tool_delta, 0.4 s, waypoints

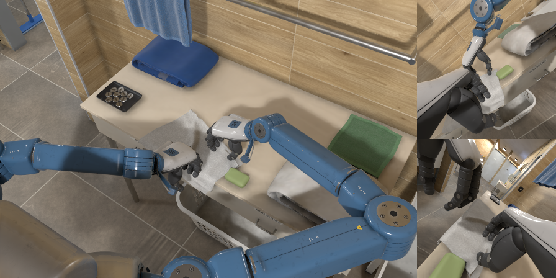R -26 1139 838, -14 98 11, -80 -18 58, 45, tips 21 33 176, 30 100 178, 6 99 178, -18 100 172, -39 103 155. L -146 1102 701, 4 100 4, -62 6 -78, 45, tips 21 -33 177, 30 -100 178, 5 -100 178, -18 -100 172, -39 -103 155. Camera 2051, -5 79 62, 100 7 0

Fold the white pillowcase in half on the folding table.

R499500502500500500501i499500500m500500500l500500500 L500500500500500500501t500500499r500500500l500500500
